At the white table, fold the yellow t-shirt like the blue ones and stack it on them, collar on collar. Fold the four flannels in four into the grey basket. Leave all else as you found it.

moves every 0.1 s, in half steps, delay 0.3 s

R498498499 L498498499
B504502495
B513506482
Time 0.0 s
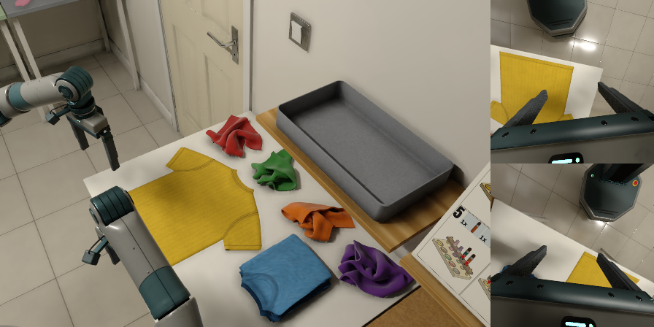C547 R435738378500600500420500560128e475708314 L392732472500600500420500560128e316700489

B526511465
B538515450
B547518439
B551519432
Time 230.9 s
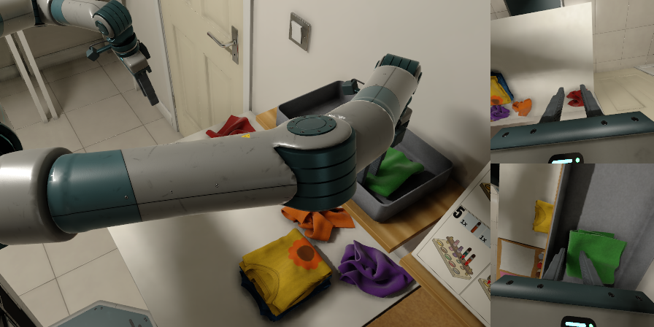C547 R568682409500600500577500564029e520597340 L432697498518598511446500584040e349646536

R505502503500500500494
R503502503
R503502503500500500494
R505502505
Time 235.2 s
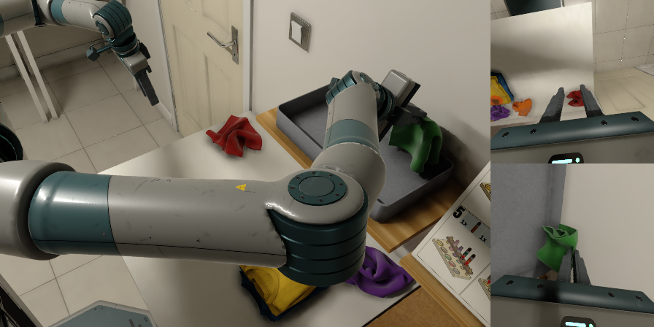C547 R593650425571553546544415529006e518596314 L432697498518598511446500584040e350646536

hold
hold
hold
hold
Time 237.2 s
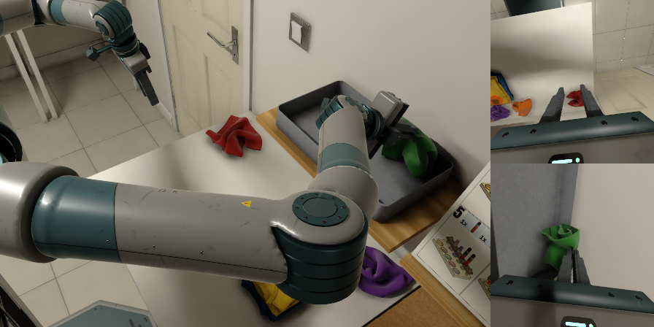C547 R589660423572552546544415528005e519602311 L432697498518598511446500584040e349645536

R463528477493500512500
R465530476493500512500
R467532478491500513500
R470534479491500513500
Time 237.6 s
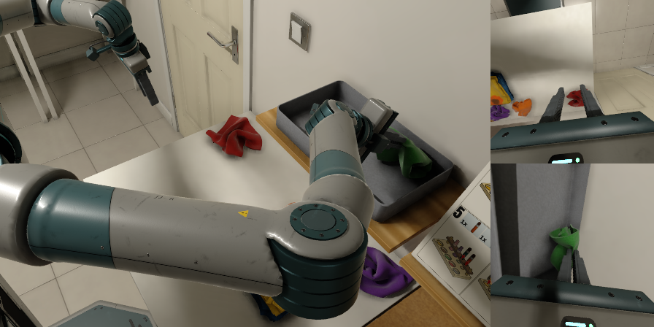C547 R583664418569558544549418531005e518601308 L432697498518598511446500584040e349645536

R473534483491500513500
R475536484491500513500
R478536487493500512500
R480534489493500512500
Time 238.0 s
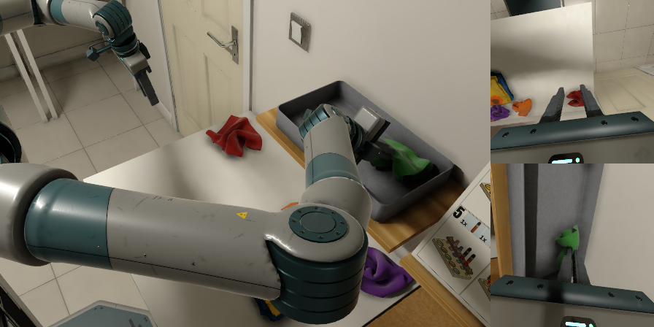C547 R577670415564565541555424535005e517601307 L432697498518598511446500584040e349645536

R485530490492500510500
R487528491494500510500e503494518
R490524492494500508500e503494518
R490522494496500507500
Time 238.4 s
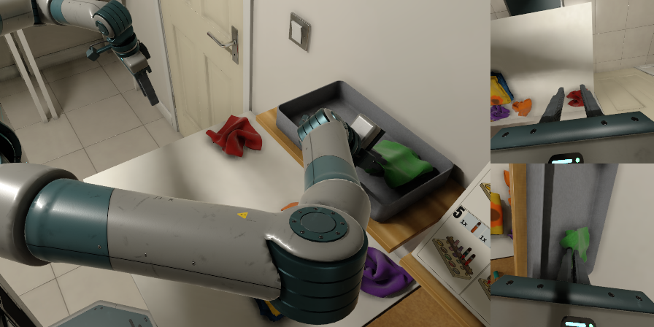C547 R574677413559571538560429538005e518601308 L432697498518598511446500584040e349645536

hold
hold
R495502497
hold
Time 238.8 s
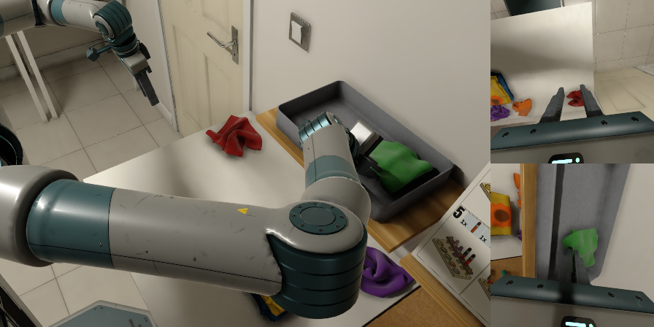C547 R573680412557574537562433540005e518601309 L432697498518598511446500584040e350646536

hold
hold
R498498499494500508515
R498496499489500513513
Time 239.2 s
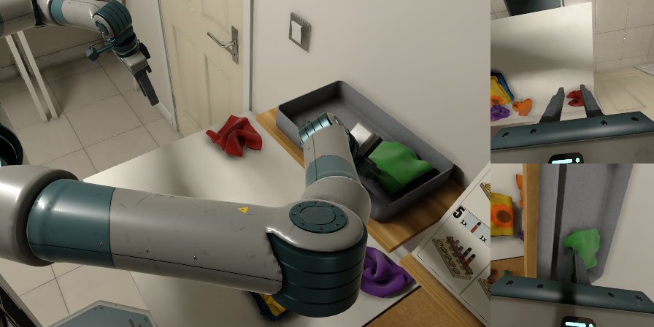C547 R573681412556574537562433540005e518601309 L432697498518598511446500584040e350646536

R498490499485500521500
R495490497483500523500
R488488495484500525500
R482488488484500525500
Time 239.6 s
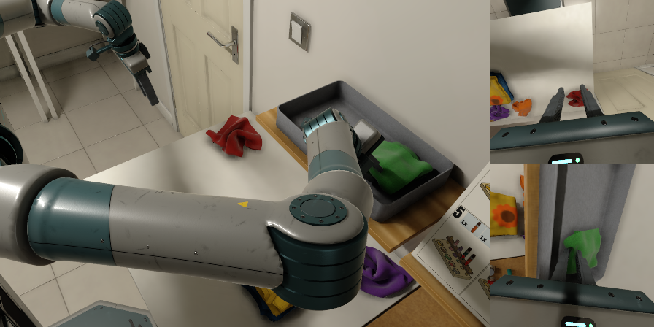C547 R573681412552579533566439543018e518598312 L432697498518598511446500584040e350646536

R475482484483500527500
R472476481483500527504
R468464482483500527500
R471454483485500523504
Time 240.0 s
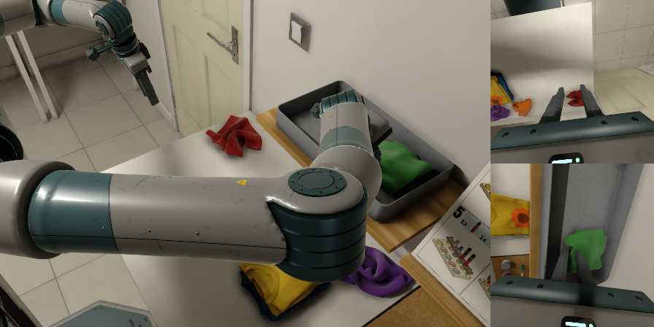C547 R571679411540588525574453548018e518594316 L432697498518598511446500584040e350646536

R474452486488500518500e496468518
R478458489492500510507
R481456491496500507500
R481456491495500505507
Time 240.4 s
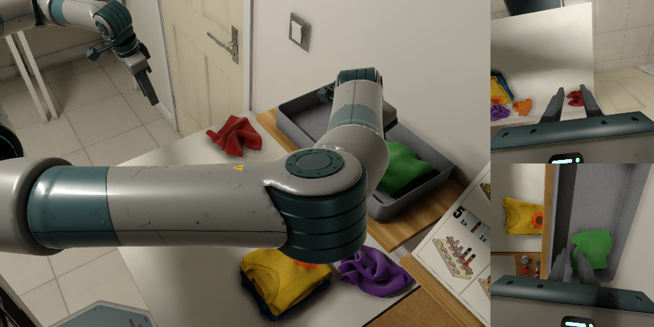C547 R566672408526595517580469552033e518589319 L432697498518598511446500584040e350646536

R481448491495500505500
R481450491495500505504
R481452493497500505500
R484460494497500505500
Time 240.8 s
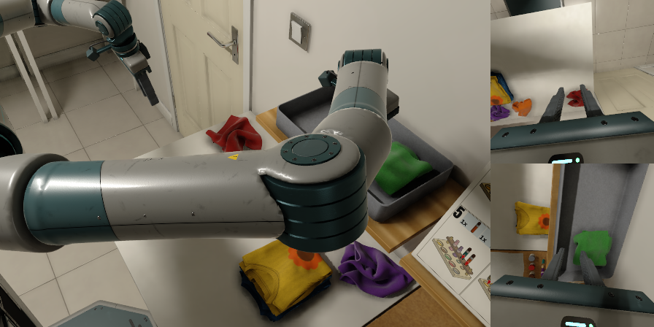C547 R564666407523596515581473552040e517585318 L432697498518598511446500584040e349646536

R488474495
hold
hold
hold
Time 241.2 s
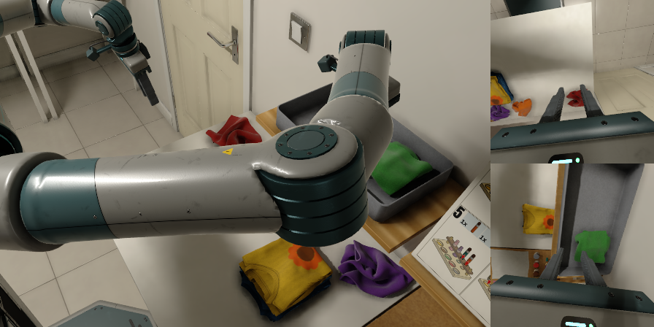C547 R561659406520597513581476553044e516582318 L432697498518598511446500584040e349646536

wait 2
R496498501496494501500
R497498505494490502503
R496498509490484501500
R497498511488484501496
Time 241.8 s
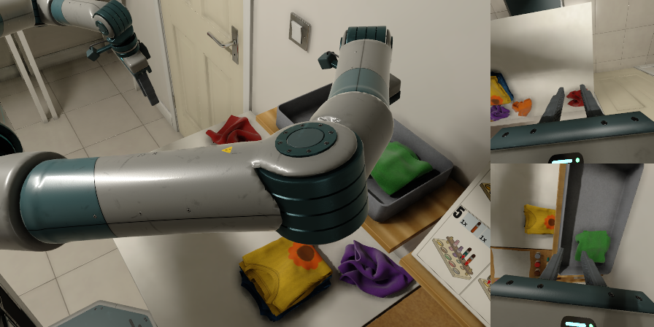C547 R561659406520597513582476553044e516581318 L432697498518598511446500584040e350646536

R495498512486482502500
R497498511486480502500
R495498512484478502500
R497500513484476502500
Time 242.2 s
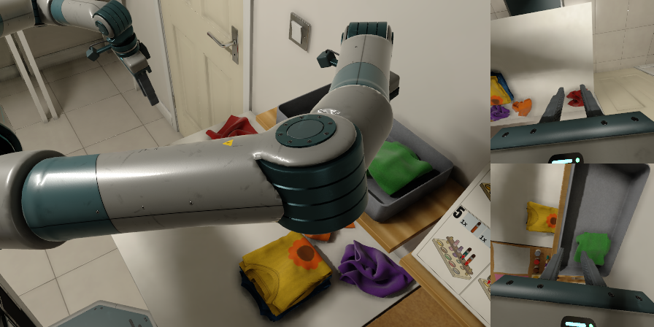C547 R561659407518598509577480561041e517581323 L432697498518598511446500584040e350646536

R496500516482474503500
R498500517482474501497
R498498517480472501507
R498498517480472501500
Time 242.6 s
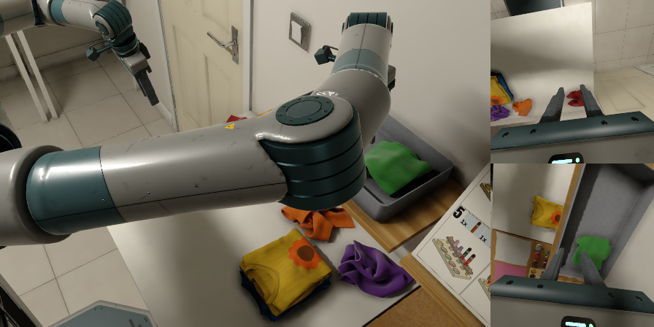C547 R561659410516599502569487572041e517581331 L432697498518598511446500584040e350646536

R500498516478470502500
R499498519478470502500
R501498518476468502500e490498579
R501500520476468502496
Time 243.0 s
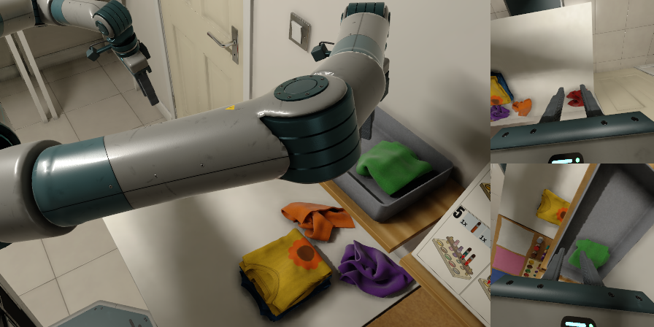C547 R561659413515599493556497583038e517580340 L432697498518598511446500584040e350646536

R503498520476466502500
R504498522476466502500
R503498520476466502500
R504498522476466502497
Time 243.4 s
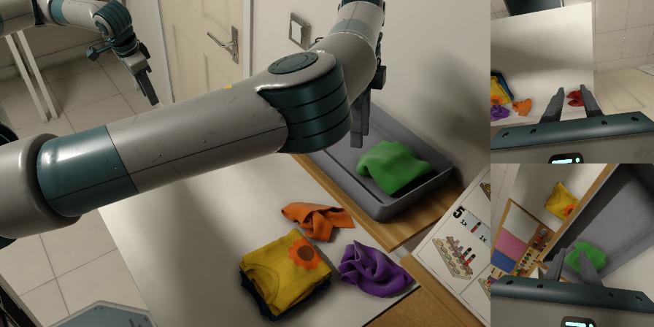C547 R561659417516597483540510591034e515580352 L432697498518598511446500584040e349645536

R506498521476466502500
R508500521476466502500
R508500521474464503500
R508500521474464503500
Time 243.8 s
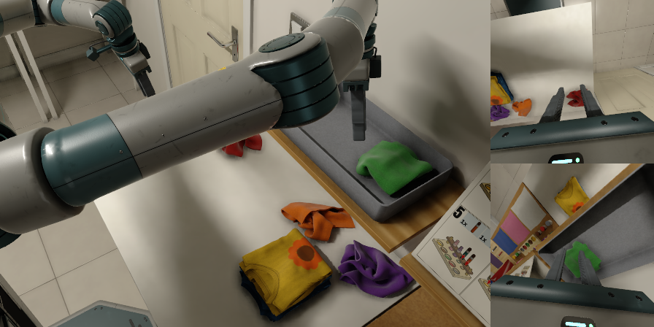C547 R562659421519594471519525595031e513582364 L432697498518598511446500584040e349645536

R508498523476464502500
R510500522475466500503
R510504522477466500500
R512508522477466498494
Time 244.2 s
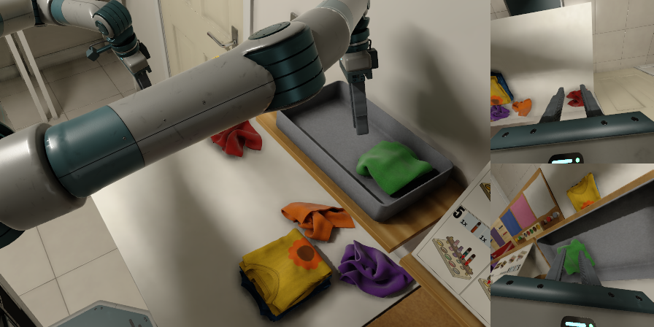C547 R564659425523590463501538593031e510584375 L432697498518598511446500584040e349645536

R512512520477466498500
R512518520477468498500
R512520520479468499500
R514522521479470499500
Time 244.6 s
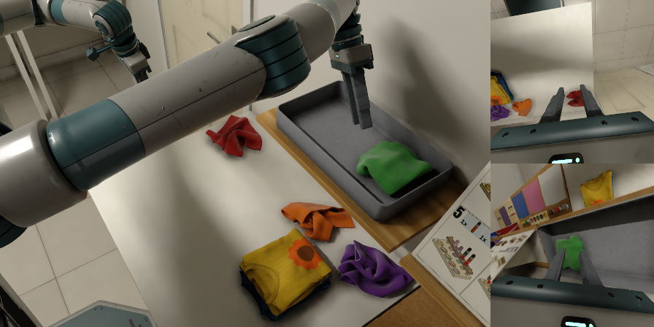C547 R566660430531584456482551584028e506588384 L431697498518598511446500584040e349645536

R513522519481470499500
R513524519481472497500
R513524519483472498503
R511526518483474498500
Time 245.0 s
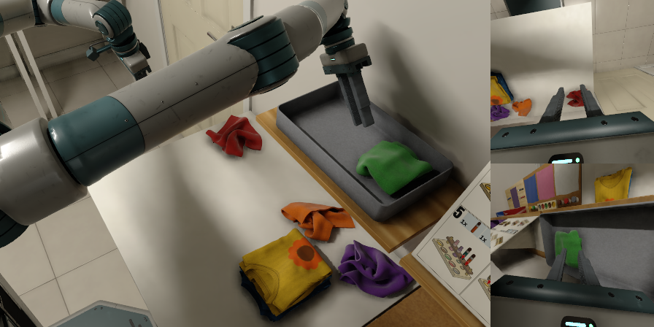C547 R569664434539578452468561572028e503593392 L431697498518598511446500584040e349645536

R510524516483476498497
R510522516485476498500e486546526
R510522514485478500500
R510520514487480499500
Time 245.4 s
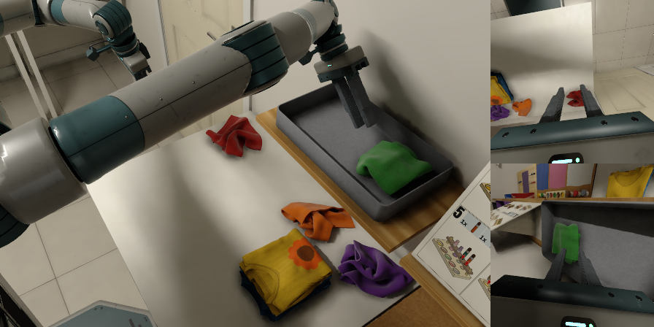C547 R571669437547573450458568560027e500598397 L431697498518598511446500584040e350646536

R509518512487482499500
R507516511489484499500
hold
hold
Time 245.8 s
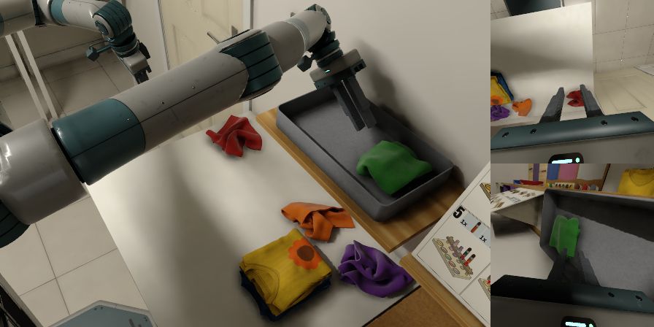C547 R573672440553569451452573549027e499604400 L432697498518598511446500584040e350646536

R499500496500498500500
hold
hold
hold
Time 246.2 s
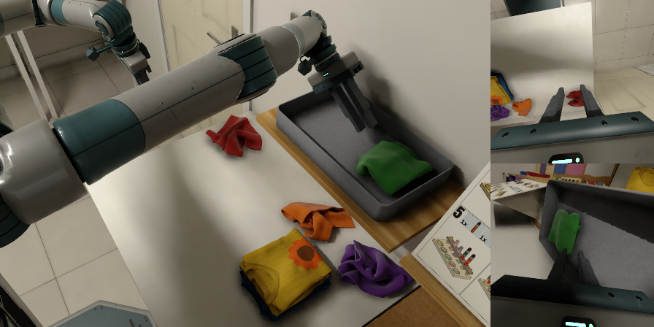C547 R574674442556567451450574544027e498605401 L431697498518598511446500584040e350646536

hold
hold
R498498492
R497498490
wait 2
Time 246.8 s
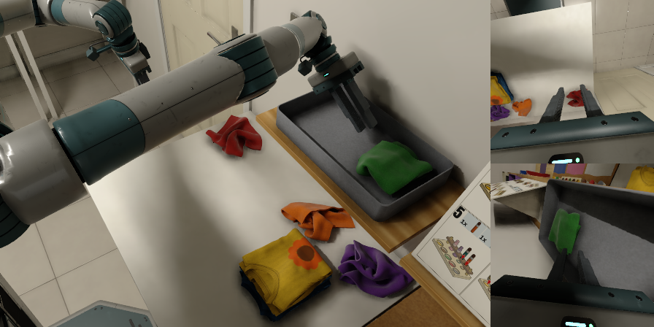C547 R574674442556567451449574544027e498605401 L431697498518598511446500584040e350646536

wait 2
R501504496
R502510493
R506516492
R510518489
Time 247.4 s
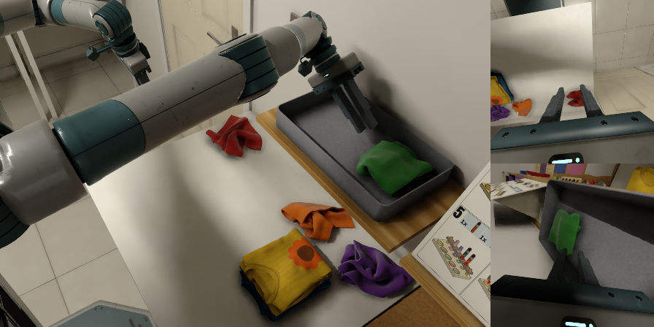C547 R574674441556567451449574544027e498605400 L431697498518598511446500584040e350646536

R511518489
R515516486
R517516485e499534502 Le502500499
R518514483e498534499
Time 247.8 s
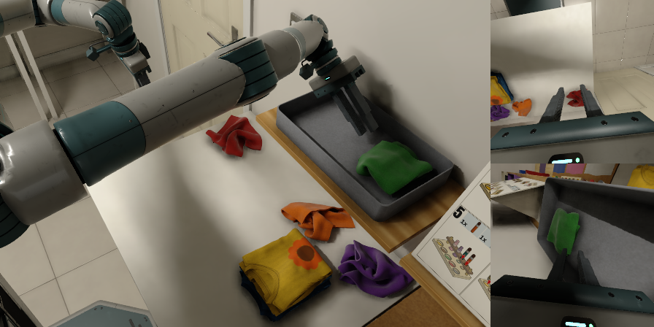C547 R575677440556567451449574544027e498608401 L431697498518598511446500584040e350646536

R520510480e499532496
R520506480
R520502480
R517502479
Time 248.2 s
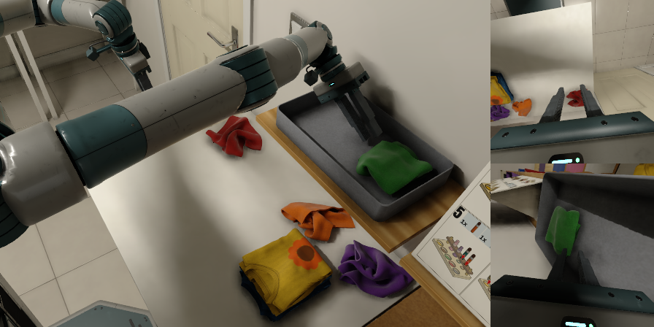C547 R578680439556567451449574544027e499611400 L431697498518598511446500584040e350646536

R513500480
R511498480
hold
hold
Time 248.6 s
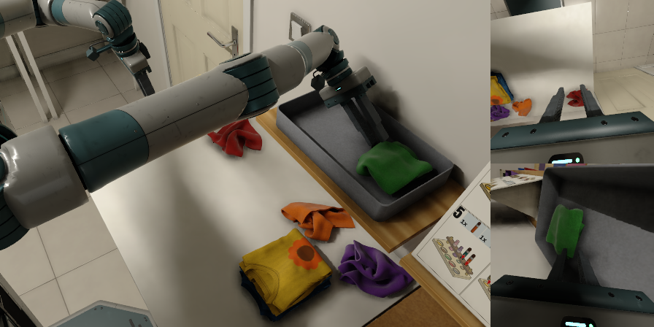C547 R582681436556567451449574544027e499613399 L431697498518598511446500584040e350646536

hold
R497498495499498498473
hold
hold
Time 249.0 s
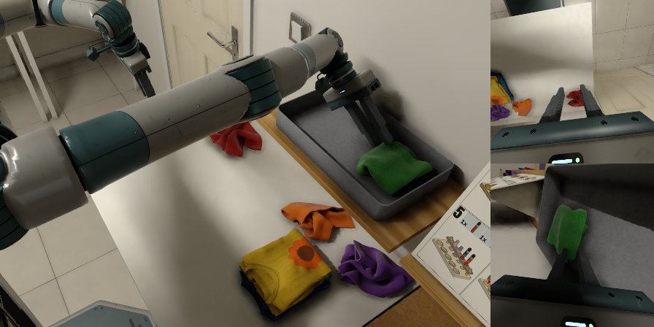C547 R583681435556567451449574544027e500613398 L432697498518598511446500584040e350646536

hold
hold
hold
hold
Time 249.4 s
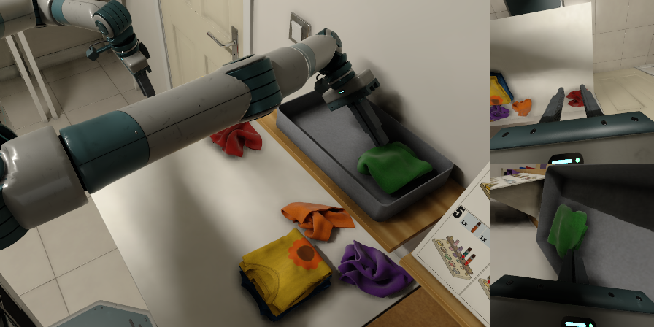C547 R583681435557566451450575543003e500612398 L431697498518598511446500584040e350646536

hold
R497484495507502502500
R496470493514506505500
R493454489519508507500
R491450488521508509500
R489446489522508511500
R489442489523510510500
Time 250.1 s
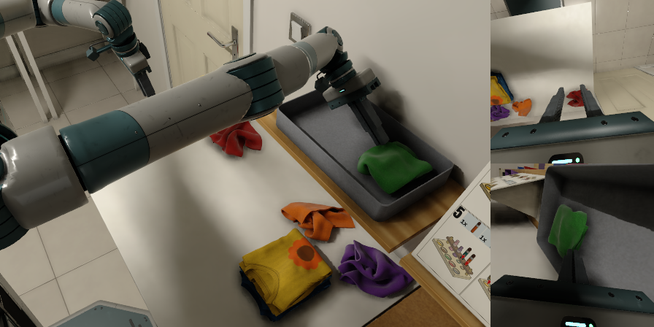C547 R583678435555569453450572547003e503608395 L431697498518598511446500584040e350646536

R485438490525510510500
R483434490527510509500
R480430489528510511500
R478428487530512513500
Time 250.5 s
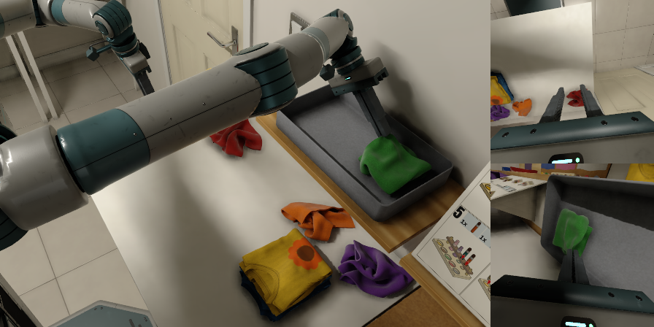C547 R582669434549577460449563558003e507599387 L432697498518598511446500584040e350646536

R476424488530512513500
R474420488531512508500
R470414487530510504500
R465408487531510498500
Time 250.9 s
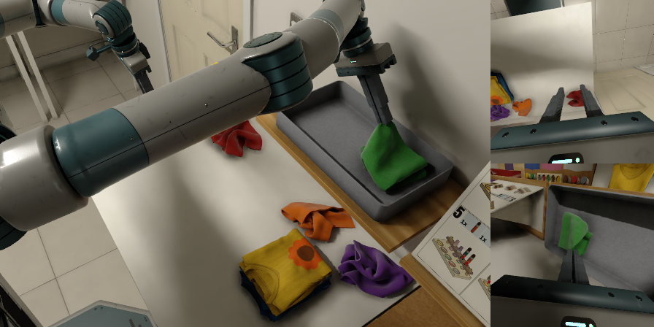C547 R578657432542586472450548572003e510589376 L431697498518598511446500584040e350646536

R459398486531510494500
R453392486531510494500
R446388483531510494500
R440390485531510494500
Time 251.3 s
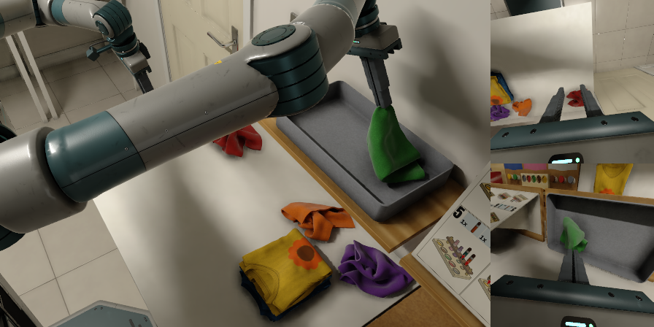C547 R574644431540590483453536581003e512579362 L432697498518598511446500584040e350646536

R438396484531510492500
R434404487531510492500
R434418487531512494500
R434432487532514496500e490470439
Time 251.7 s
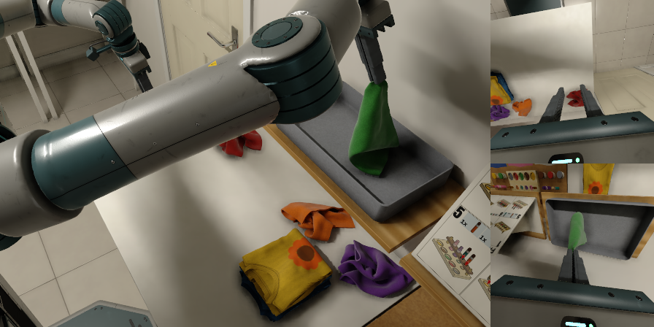C547 R565626429544590497459523588003e512569347 L431697498518598511446500584040e350646536

R434448487532522502500e489474451
R432456487529528509500
R429464490528532513500
R428468493527534516500
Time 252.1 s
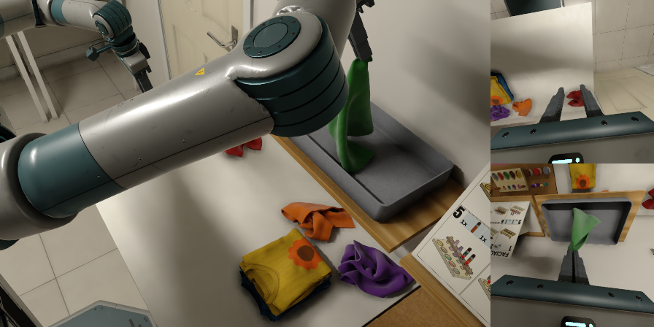C547 R555613427549587510466508594003e510563335 L431697498518598511446500584040e350646536

R426470495527536516500
R424472496527536517500
R424476496527534516500
R425478497527534516500
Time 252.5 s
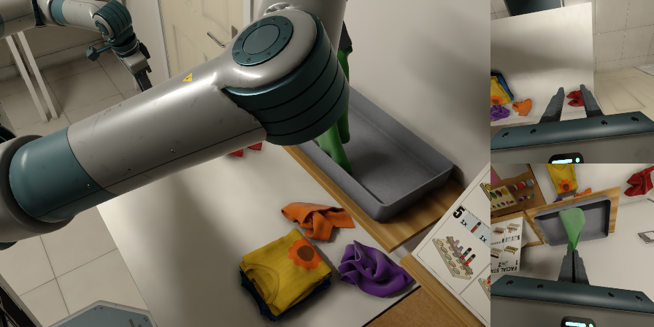C547 R543607426545588516484490598003e508560331 L432697498518598511446500584040e350646536

R428484501527534516500
R428488503525534516500
R431494504521534517500
R431500504513534517500e489480513
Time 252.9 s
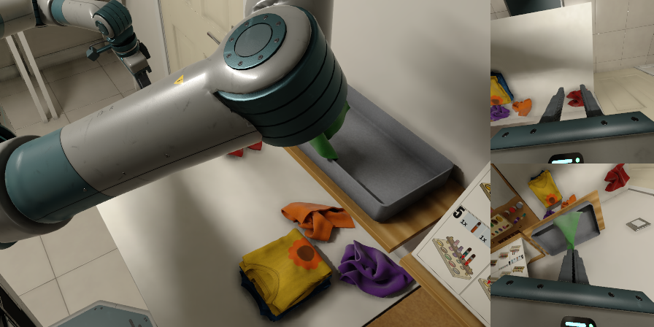C547 R529603426541588522508473596002e507557328 L432697498518598511446500584040e350646536

R431506504507534519500
R431514504501534520500
R431522506500532523500
R434528507500532523500
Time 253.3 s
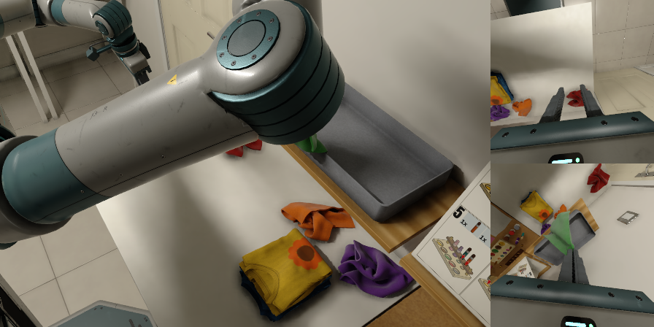C547 R518602428537590523529465589002e505554329 L432697498518598511446500584040e350646536

R436534509499530521500
R438538508499530521500
R440540508499528519500
R442542509499526519500
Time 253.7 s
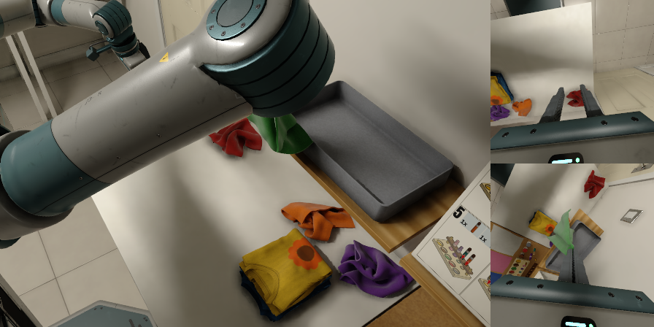C547 R507607429530594517549470582002e504553335 L432697498518598511446500584040e350646536

R445542511498524517500
R447542512498524517500
R451540511498522517500e501506533
R453540511500522515500
